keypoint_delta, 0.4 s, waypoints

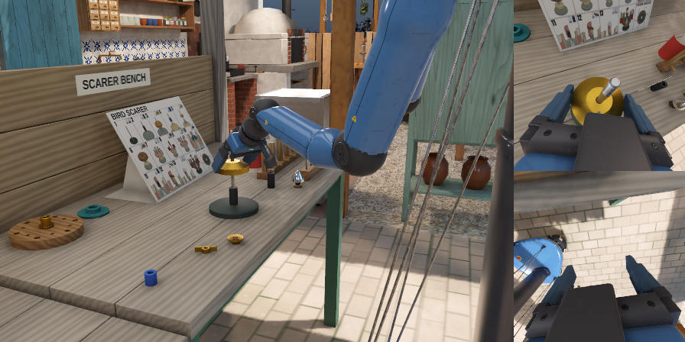R 418 339 1642, 0 100 0, 34 0 94, 94. L -74 329 1233, -41 71 57, 81 0 59, 91. Base. Camera 464, 0 27 96, 100 2 0

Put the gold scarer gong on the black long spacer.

R500500500 L500510500489500493511500508
